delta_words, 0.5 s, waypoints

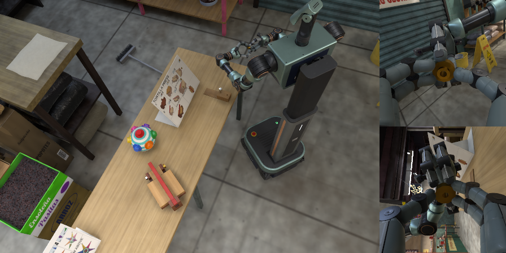R 258 1670 1492, -90 0 -43, -2 100 5, 20, tips 0 -18 144, 12 20 146, -12 20 146. L 251 1674 1492, 90 0 43, 40 34 -85, 22, tips 0 23 130, 12 -17 130, -12 -16 132. Base. Camera 1845, -10 88 46, 99 11 0

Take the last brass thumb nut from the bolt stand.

R up 1 tipaway 0 close 15t500516493i500484495m500485495 L right 0 tipaway 0 open 23t500512500i500490501m500487499 B500500500
